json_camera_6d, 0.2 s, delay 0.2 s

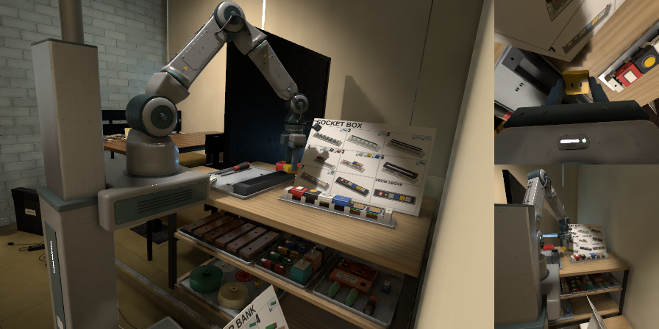R 164 3 1050, -5 97 23, 23 23 -95, 48. Base. Camera 323, 5 -97 -22
{"arm": {"position": [0.164, 0.003, 1.050], "rotation": [0.973, -0.004, 0.232, 0.227, 0.231, -0.946], "gripper": 0.048}, "base": [0.000, 0.000, 0.000]}

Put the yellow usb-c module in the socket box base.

{"arm": {"position": [0.217, 0.021, 0.983], "rotation": [0.999, 0.049, -0.006, -0.017, 0.219, -0.976], "gripper": 0.038}, "base": [0.000, 0.000, 0.000]}
